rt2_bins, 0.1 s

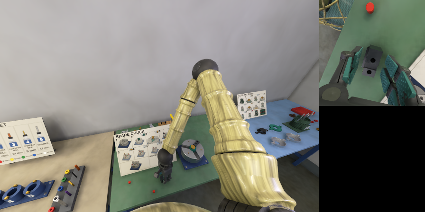R 415 -195 43, -2 0 -100, 100 9 -2, 50. Base. Camera 131 -36 832, 76 -33 -57, -40 -92 0

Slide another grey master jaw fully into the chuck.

0 128 128 128 128 128 128 232 128 128 128
